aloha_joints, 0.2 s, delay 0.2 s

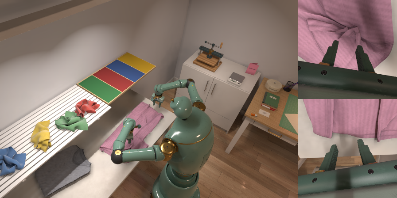R joints 105 55 -93 113 123 -107 -8, 486 -253 872, 0 0 -100, 98 17 0, 45. L joints 107 51 -96 122 122 -104 -28, 447 206 869, 0 0 -100, -75 67 0, 40. Torso joints 213. Base. Camera -155 965 2302, 37 -61 -70, -81 -58 8
[1.861, 0.898, -1.667, 2.134, 2.128, -1.815, -0.496, 0.36, 1.827, 0.965, -1.615, 1.979, 2.152, -1.864, -0.138, 0.41, 0.213, 0.000, 0.000, 0.000]

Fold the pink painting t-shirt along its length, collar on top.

[1.896, 0.900, -1.714, 2.162, 2.116, -1.779, -0.192, 0.36, 1.827, 0.965, -1.615, 1.979, 2.152, -1.864, -0.138, 0.41, 0.213, 0.000, 0.000, 0.000]
